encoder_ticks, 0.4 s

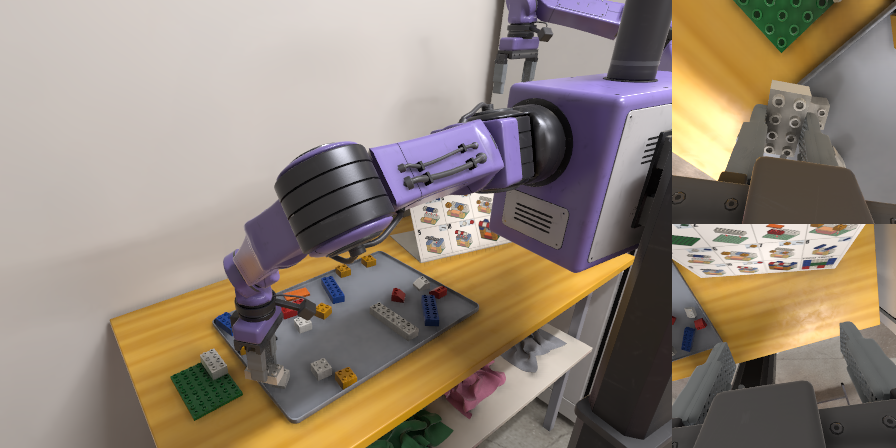R joints 127 53 75 93 65 131 172, 495 -277 474, 0 0 -100, 0 -100 0, 94. L joints 72 110 69 111 -82 -62 65, 260 543 73, 0 0 -100, 72 -70 0, 31. Torso joints 842. Base. Camera -330 700 640, 80 -42 -43, -47 -88 -2
3494,2656,2905,3108,2783,3544,4002,94,2870,3300,2828,3313,1112,1348,2791,31,842,0,0,2048

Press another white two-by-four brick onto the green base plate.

3494,2656,2905,3108,2783,3544,4002,94,2913,3212,2823,3157,1195,1321,2318,0,842,0,0,2048
